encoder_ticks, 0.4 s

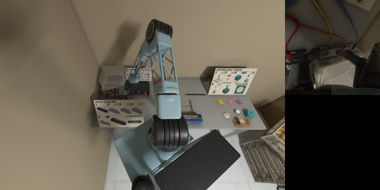R joints 31 67 25 117 -8 -18 -83, 669 17 83, 39 30 -87, 31 85 43, 19, tips 0 -23 158, 30 124 157, 0 20 160, -30 125 157. Torso joints 803. Base. Head -32 57. Camera 0 167 1091, 46 -28 -84, -52 -85 0
2402,2816,2336,3384,1958,1846,1107,19,0,-23,158,30,124,157,0,20,160,-30,125,157,803,0,0,2048,1689,2700

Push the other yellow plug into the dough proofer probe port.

2373,2713,2311,3409,1976,1975,1119,19,0,-22,158,30,125,157,0,20,160,-30,125,157,803,0,0,2048,1689,2700
